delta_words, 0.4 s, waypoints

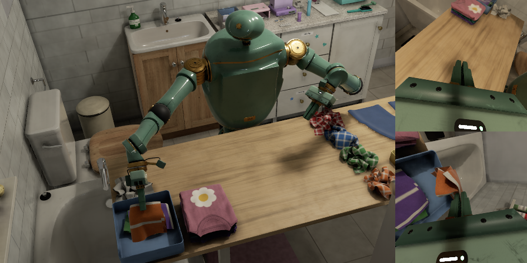R -259 1039 930, 11 69 -72, 10 -73 -68, 3. L 379 1016 1358, -61 65 -46, -61 0 80, 3. Base. Camera 1243, -4 62 79, 100 7 0

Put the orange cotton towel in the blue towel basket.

R left 5 down 21 near 14 tipnear 2 cw 1 open 1 L right 0 open 4 B500500500
